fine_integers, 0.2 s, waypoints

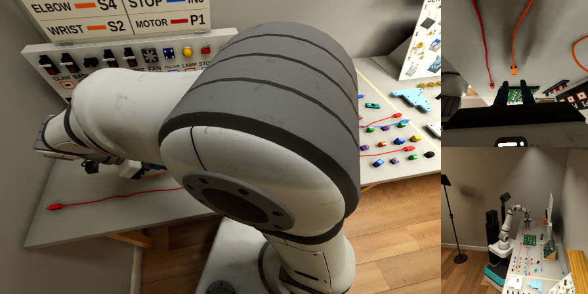R 167 408 61, 42 -44 -79, 73 68 1, 25. Base. Head 21 56. Camera -10 175 498, 52 20 -83, 36 -93 0
16695,40799,6073,10089,23017,-3345,2489,0,0,0,3650,9758

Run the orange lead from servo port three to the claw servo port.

17440,40022,3258,10427,22926,-3387,2489,13,5,4,3640,9759
